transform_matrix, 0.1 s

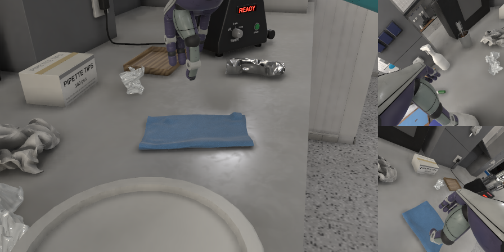R 497 -588 151, 0 0 -100, 62 -78 0, 54, tips 15 13 122, 21 83 123, 4 82 123, -13 83 120, -27 84 106. L 566 -95 226, 0 0 -100, -100 0 0, 93, tips 15 10 122, 21 -103 119, 4 -105 123, -13 -106 119, -28 -102 98. Camera 320 -94 326, 28 -83 -48, -95 -31 -2
right matrix: 0.781 0.625 -0.001 0.497 0.625 -0.781 0.002 -0.588 0.000 -0.002 -1.000 0.151; gripper: 0.054; thumb: 0.015 0.013 0.122; index: 0.021 0.083 0.123; middle: 0.004 0.082 0.123; ring: -0.013 0.083 0.120; little: -0.027 0.084 0.106
left matrix: -0.002 -1.000 -0.001 0.566 -1.000 0.002 0.000 -0.095 0.000 0.001 -1.000 0.226; gripper: 0.093; thumb: 0.015 0.010 0.122; index: 0.021 -0.103 0.119; middle: 0.004 -0.105 0.123; ring: -0.013 -0.106 0.119; little: -0.028 -0.102 0.098

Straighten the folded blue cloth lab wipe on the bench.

done
